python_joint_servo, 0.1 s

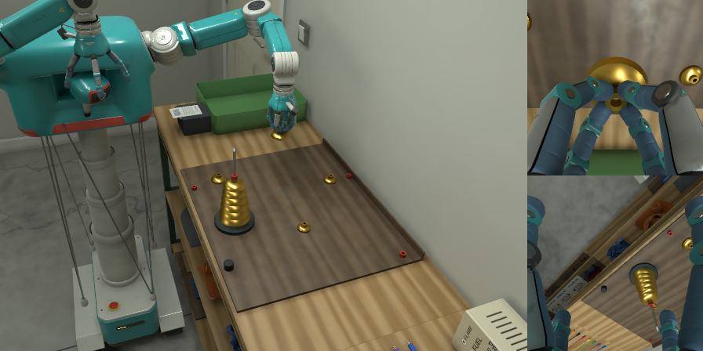R joints 113 16 -50 74 106 -115 0, 351 51 453, 0 0 -100, 0 100 0, 126, tips 0 -73 123, 72 0 123, 0 72 123, -72 0 123. L joints 60 105 -65 100 -75 81 -34, 367 559 234, 0 0 -100, 72 -69 0, 12, tips 0 12 123, 11 0 123, 0 -13 123, -14 0 122. Torso joints 533. Base. Camera 1544 53 998, -75 29 -60, 34 94 3
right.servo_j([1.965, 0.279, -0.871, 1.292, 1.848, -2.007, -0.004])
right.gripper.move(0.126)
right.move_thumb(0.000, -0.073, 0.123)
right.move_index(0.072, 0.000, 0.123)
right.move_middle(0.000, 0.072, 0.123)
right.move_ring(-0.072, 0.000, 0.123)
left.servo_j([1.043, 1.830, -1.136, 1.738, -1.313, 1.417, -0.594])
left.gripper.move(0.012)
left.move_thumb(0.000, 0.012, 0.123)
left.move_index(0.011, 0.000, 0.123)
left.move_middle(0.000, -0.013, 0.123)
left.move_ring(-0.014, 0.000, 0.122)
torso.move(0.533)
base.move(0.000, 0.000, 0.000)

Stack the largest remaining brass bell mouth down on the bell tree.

right.servo_j([1.963, 0.279, -0.872, 1.294, 1.848, -2.006, -0.004])
left.servo_j([1.179, 1.741, -1.133, 1.731, -1.325, 1.535, -0.483])
left.gripper.move(0.000)
left.move_thumb(0.000, 0.003, 0.118)
left.move_index(-0.001, 0.000, 0.116)
left.move_middle(0.000, -0.001, 0.116)
left.move_ring(-0.002, 0.000, 0.116)
